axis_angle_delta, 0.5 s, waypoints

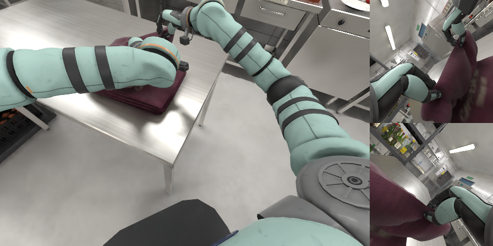R 704 -205 177, 43 23 -87, 77 41 49, 2, tips 14 35 103, 17 49 105, 4 49 104. L 583 -89 174, 48 7 -87, -87 -12 -48, 2, tips 14 -28 105, 18 -42 105, 4 -42 105. Base. Head -24 46. Camera 173 -34 463, 47 -28 -84, -40 -91 8

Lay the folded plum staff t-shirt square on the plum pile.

right position: -3.3 -3.7 -5.5; rotation: 0.45 -0.89 0.05 6.3; gripper: 0.0; thumb: 0.1 1.2 -0.5; index: 0.0 -1.1 -0.4; middle: 0.0 -0.4 -0.2
left position: -3.3 -3.5 -5.4; rotation: 0.18 -0.83 0.53 7.9; gripper: 0.0; thumb: 0.0 -2.2 -0.9; index: -0.2 1.5 -0.6; middle: 0.0 0.6 -0.3
base: 0.0 0.0 0.0
head: 0.1 0.0
